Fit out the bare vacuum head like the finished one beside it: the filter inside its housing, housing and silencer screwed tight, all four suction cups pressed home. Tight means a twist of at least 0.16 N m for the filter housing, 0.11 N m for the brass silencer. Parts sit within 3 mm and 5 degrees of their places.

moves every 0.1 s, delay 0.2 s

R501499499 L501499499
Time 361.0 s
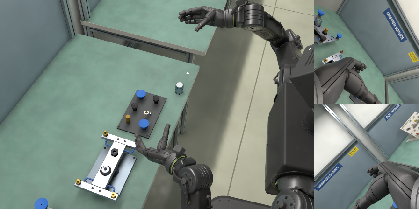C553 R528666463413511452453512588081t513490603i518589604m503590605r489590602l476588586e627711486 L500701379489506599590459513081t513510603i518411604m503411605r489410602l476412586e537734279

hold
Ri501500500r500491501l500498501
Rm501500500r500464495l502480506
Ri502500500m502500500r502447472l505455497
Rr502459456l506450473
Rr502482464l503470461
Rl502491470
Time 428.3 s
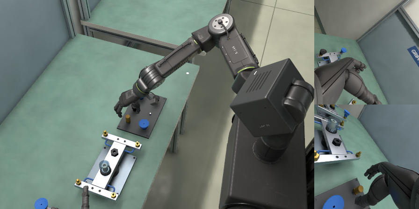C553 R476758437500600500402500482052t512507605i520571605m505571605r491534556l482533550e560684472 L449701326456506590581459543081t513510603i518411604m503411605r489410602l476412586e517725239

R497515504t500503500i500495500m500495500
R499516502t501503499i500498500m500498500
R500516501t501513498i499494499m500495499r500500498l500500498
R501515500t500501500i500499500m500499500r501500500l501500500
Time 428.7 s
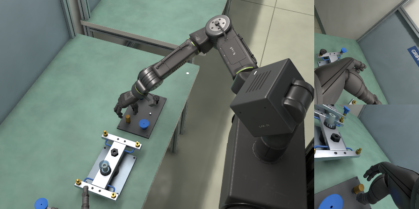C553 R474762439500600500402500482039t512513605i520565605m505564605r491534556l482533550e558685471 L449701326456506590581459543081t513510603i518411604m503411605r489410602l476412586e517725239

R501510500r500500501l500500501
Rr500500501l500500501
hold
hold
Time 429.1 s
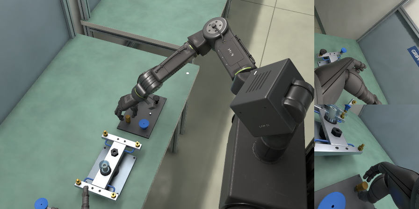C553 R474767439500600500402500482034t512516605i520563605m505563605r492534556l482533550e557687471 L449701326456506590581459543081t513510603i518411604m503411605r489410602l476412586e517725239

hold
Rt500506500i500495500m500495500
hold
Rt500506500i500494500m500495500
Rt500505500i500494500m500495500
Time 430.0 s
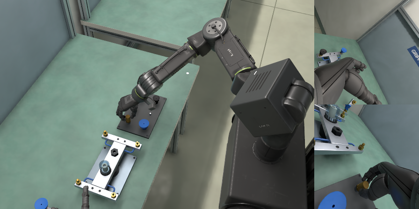C553 R474767439500600500402500482016t513525605i520553606m505554605r492534556l482533550e557687471 L449701326456506590581459543081t513510603i518411604m503411605r489410602l476412586e517725239

Rt500504499i499498499m500499499
Rt501509497i499497498m500498498r500500498l500500499
Rt501514495i499495497m500496497l501500498
Ri499494498r500500497
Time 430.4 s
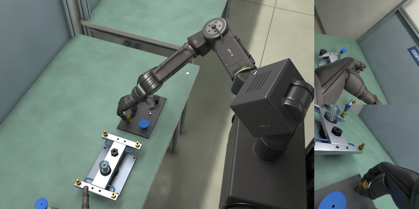C553 R474767439500600500402500482014t513526605i520551606m505552605r492534555l482533550e557687471 L449701326456506590581459543081t513510603i518411604m503411605r489410602l476412586e517725239

R500492498501498500500i499493498m499494498l501500498
R499480495501496500500t501511497r500500498l501500498
R497468484500486500500r500500498l500500498
R494463468500471500500r500500498l500500498e490487497
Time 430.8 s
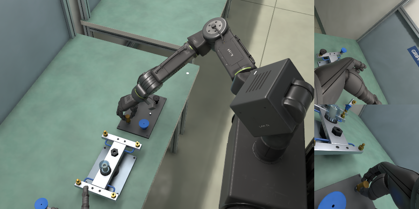C553 R474765439500600500402500481012t512527604i521551605m505552605r492534552l483533547e557686471 L449701326456506590581459543081t513510603i518411604m503411605r489410602l476412586e517725239

R490463453500457500500e479487494
R488467443500449500500t502512496i498494498r500500498l500500498
R486471438499445500500
R486476436499443500500
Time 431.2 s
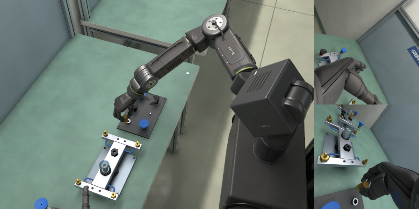C553 R472754427500600501416501447012t512527604i520550605m505552605r492534550l482533545e552682470 L449701326456506589581459543081t513510603i518411604m503411605r489410602l476412586e517726239

R487480436498442500500r500501498l500501499
R487484436498442500500
R489492444498450500500e444511466
R492503456498461500500
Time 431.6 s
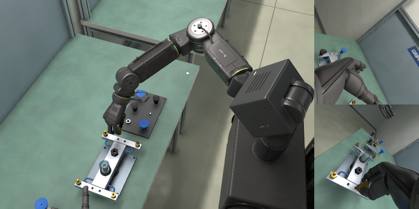C553 R467748408500600502462502407012t513527604i520551605m505552605r492534548l482534544e537684463 L449701326456506589581459543081t513510603i518411604m503411605r489410602l476412586e517726239

R495508472499475500500
R499508485r499501499l500501499
hold
hold
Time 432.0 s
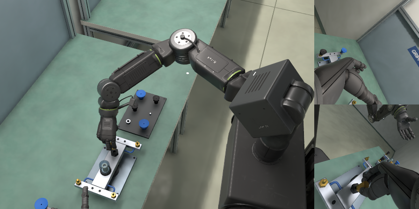C553 R465749396501600501497501400012t513527604i520551605m505552605r492535547l482534543e526687455 L449701326456506589581459543081t513510603i518411604m503411605r489410602l476412586e517725239

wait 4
R501499501
hold
hold
Rt500511497i499493498r500501500
hold
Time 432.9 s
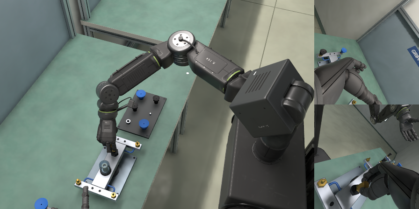C553 R465749396500600501498501400012t513527604i520551605m505552605r491535547l482535542e525687454 L449701326456506590581459543081t513510603i518411604m503411605r489410602l476412586e517725239

hold
R501502501499500500500
R502505501
R502506501499500501500
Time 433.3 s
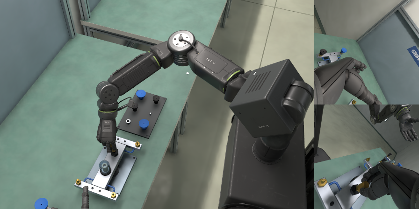C553 R465749396500600501498501400012t512527604i520550605m505552605r491536547l482535542e525687454 L449701326456506590581459543081t513510603i518411604m503411605r489410602l476412586e517725239

R501506500t502512496
R501506500
R501505500
hold
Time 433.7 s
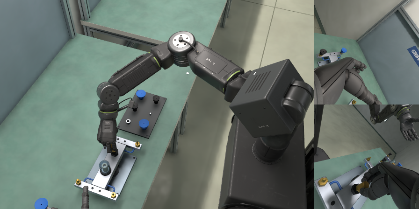C553 R465751396500600500498500400012t512527604i520550605m505552605r491536547l482535542e525689454 L449701326456506590581459543081t513510603i518411604m503411605r489410602l476412586e517725239

R501501500
hold
hold
R501501500500516500500t502517494i498490496m500492496
R501501500500531500500t503521492i498488495m500490495e513490511
